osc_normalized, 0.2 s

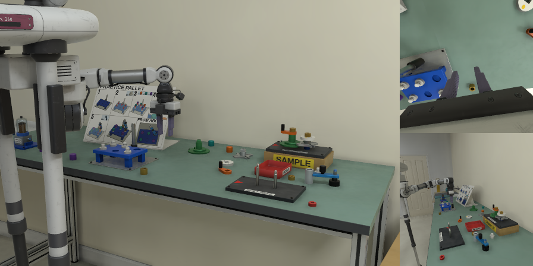R 706 53 132, 0 0 -100, 22 -97 0, 36. Base. Camera -463 -1164 500, 73 65 -21, 67 -75 1

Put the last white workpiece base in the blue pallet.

[0.000, 0.000, 0.000, 0.000, 0.000, 0.000, 0.35, 0.318, -0.157, -0.001]
